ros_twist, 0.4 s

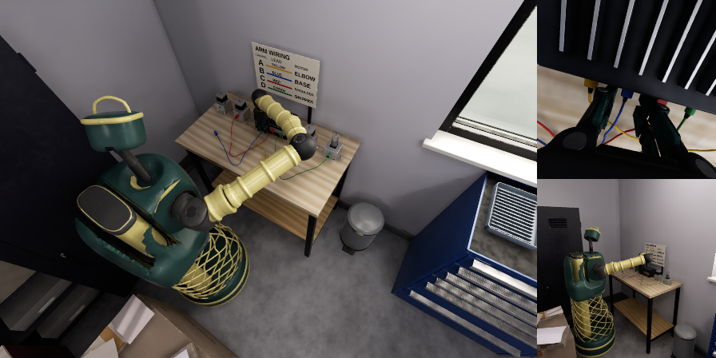R 764 -50 69, 0 -1 -100, 1 -100 1, 36. Base. Camera -109 -789 1201, 42 37 -83, 56 -82 -8

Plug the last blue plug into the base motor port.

twist: {linear: {x: -0.071, y: 0.105, z: 0.126}, angular: {x: 0.01, y: 0.00, z: 0.30}}
gripper: {position: 0.036}
cmd_vel: {linear: {x: 0.000, y: 0.000}, angular: {z: 0.000}}
